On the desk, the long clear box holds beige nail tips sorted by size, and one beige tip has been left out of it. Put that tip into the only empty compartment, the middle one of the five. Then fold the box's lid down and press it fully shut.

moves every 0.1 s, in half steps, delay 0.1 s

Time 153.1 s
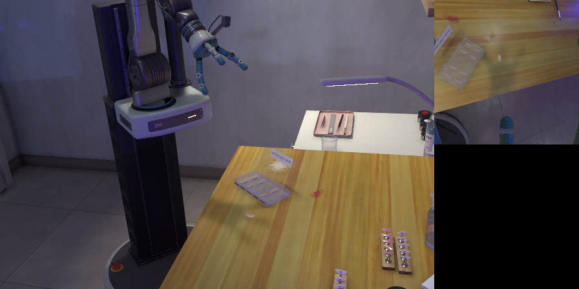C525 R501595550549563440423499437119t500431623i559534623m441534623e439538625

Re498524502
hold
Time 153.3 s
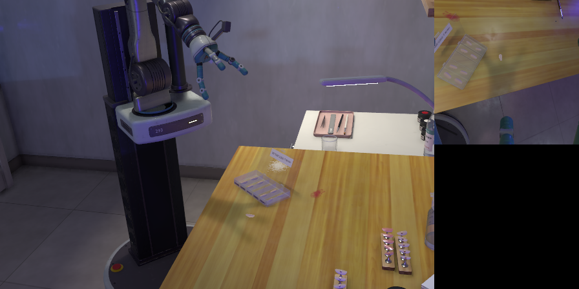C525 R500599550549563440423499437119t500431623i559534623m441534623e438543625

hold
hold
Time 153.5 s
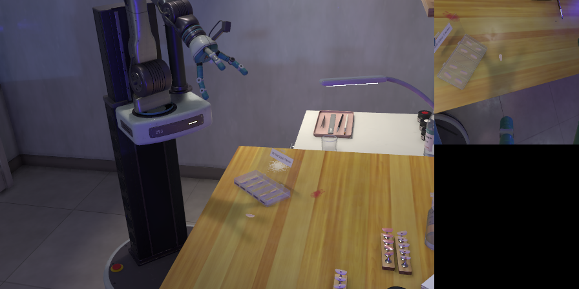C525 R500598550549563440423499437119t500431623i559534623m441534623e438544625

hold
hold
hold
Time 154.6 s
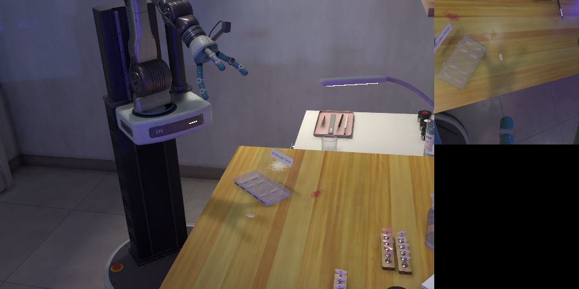C525 R500599550549563440423499437119t500431623i559534623m441534623e438543625

R506530477491480527500t500512500i490494500m510494500
R511542467488470537500i490494500m510494500
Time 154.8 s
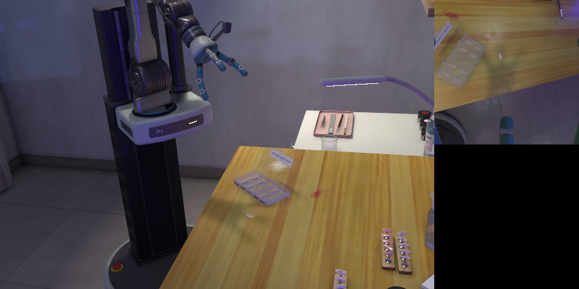C525 R501600549548564440425496434119t500433623i558534623m442534623e439543624

R512550461486462544500t500509499i491495499m509495499
R510554459487458548500t500506500i491495500m509495500
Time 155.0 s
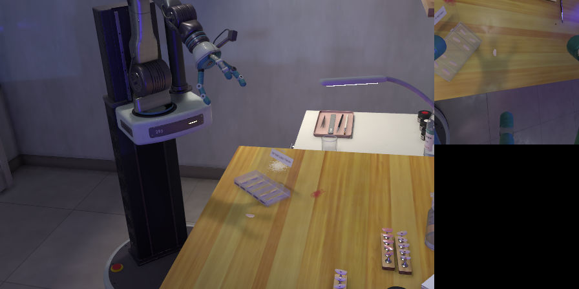C525 R502603547546567442430487429107t500440624i552530624m448530624e443543620

R510554459487456546500t500505500i490494500m510494500
R510554459488454543500t500505500i490494498m510494498
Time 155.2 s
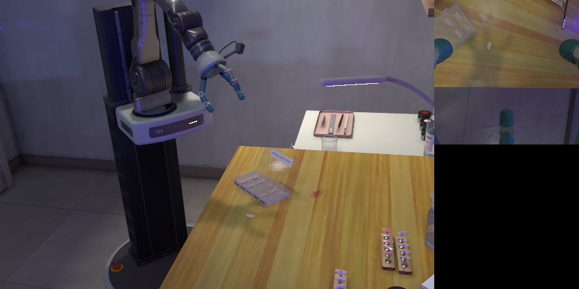C525 R503610541541573446450469419093t500446623i545526623m455526623e448544613

R510554459490452543500t500507500i490494495m510494495
R510554459492450543500t500508500i489494490m511494490
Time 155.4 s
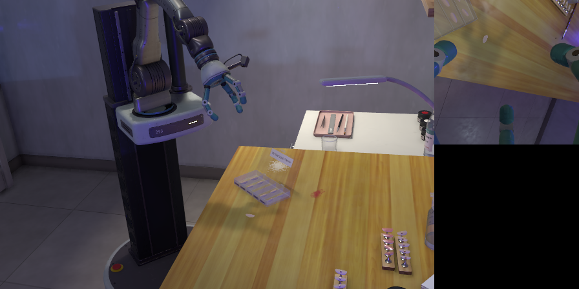C525 R505616537538577449470458414081t500449623i539522623m461522623e453545607

R510554459494450541500t500508498i490494490m510494490
R510556459496448539500t500508495i491495493m509495493
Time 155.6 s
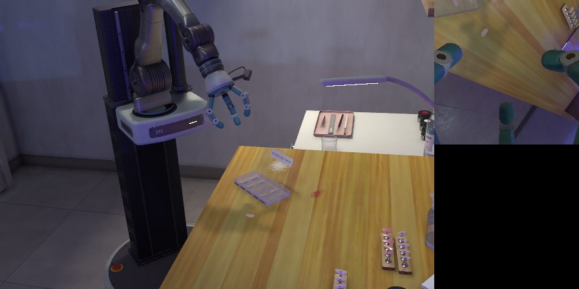C525 R506622533533582454494453412066t500454623i532518618m468518618e457548600

R510558461498446538500t500509493i497498497m503498497
R510560461502446536500t500512490i498499499m502499499
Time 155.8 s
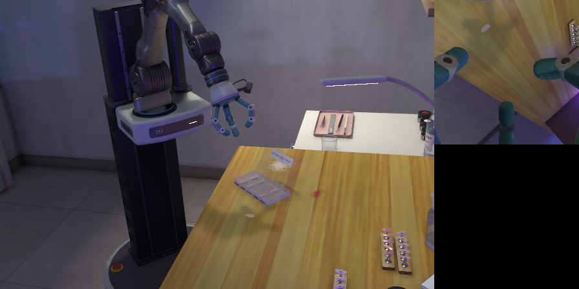C525 R507629529529586458518452414053t500459621i526515612m474515612e462551593

R510562459506446536500t500511493i497499500m503499500
R510564457510446535500t500508496
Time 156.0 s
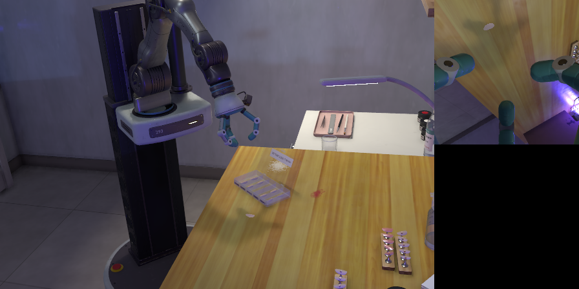C525 R508634526526589463536456418048t500464617i524514611m476514612e466556586

R512568459515446533500t500502502i492496497m508496497
R512574459521448530500t500494503i499500500m501500500
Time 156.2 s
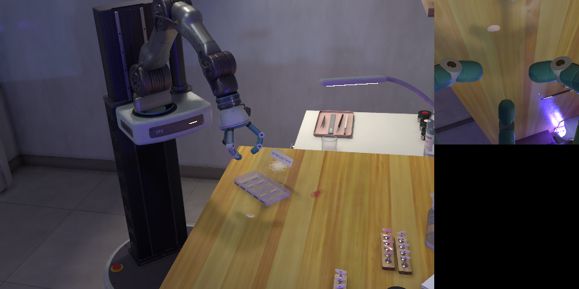C525 R510643520518594472562467429040t500473612i523513612m477513612e471563579

R510574461525450528500t500499498
R509562467522460522500t500503496i503502500m497502500
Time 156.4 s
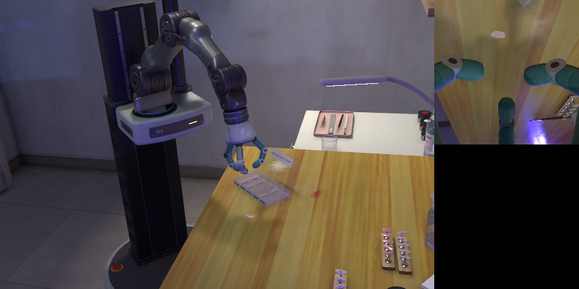C525 R511651516511598483578481440036t500471614i519511610m481511610e476574570

R507548475518470514500t500512494i492495495m508495495
R503530486511480509500t500502500i501500500m499500500
